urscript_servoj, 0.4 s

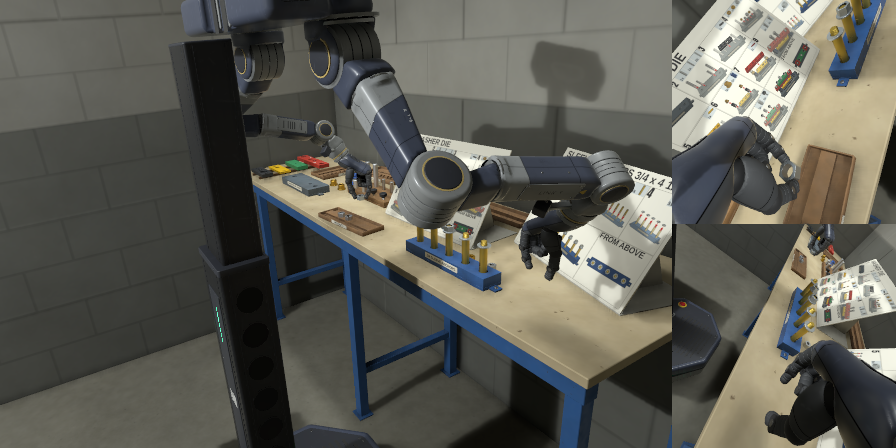R joints 84 50 -80 67 86 -90 -102, 376 -405 144, 0 -1 -100, 14 99 -1, 23, tips 16 20 124, 15 73 125, 7 43 74, -10 41 66, -21 39 60. L joints 96 53 -110 90 77 -45 -45, 408 320 117, 0 1 -100, -79 61 0, 10, tips 15 -30 124, 15 -65 126, 7 -44 67, -10 -41 60, -21 -40 55. Torso joints 810. Base. Camera -357 -979 595, 43 83 -35, 87 -48 -8
servoj([1.4682, 0.8797, -1.3933, 1.1710, 1.4993, -1.5746, -1.7878]) # right
rq_move(193) # right
set_thumb([0.016, 0.020, 0.124]) # right
set_index([0.015, 0.073, 0.125]) # right
set_middle([0.007, 0.043, 0.074]) # right
set_ring([-0.010, 0.041, 0.066]) # right
set_little([-0.021, 0.039, 0.060]) # right
servoj([1.6740, 0.9183, -1.9176, 1.5725, 1.3426, -0.7775, -0.7921]) # left
rq_move(229) # left
set_thumb([0.015, -0.030, 0.124]) # left
set_index([0.015, -0.065, 0.126]) # left
set_middle([0.007, -0.044, 0.067]) # left
set_ring([-0.010, -0.041, 0.060]) # left
set_little([-0.021, -0.040, 0.055]) # left
set_torso([0.810])
set_base([0.000, 0.000, 0.0000])

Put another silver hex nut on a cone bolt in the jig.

rq_move(194) # right
servoj([1.5806, 0.9399, -1.8898, 1.6883, 1.2690, -0.8357, -0.6495]) # left
rq_move(255) # left
set_thumb([0.016, -0.034, 0.123]) # left
set_index([0.016, -0.060, 0.125]) # left
set_little([-0.022, -0.041, 0.054]) # left
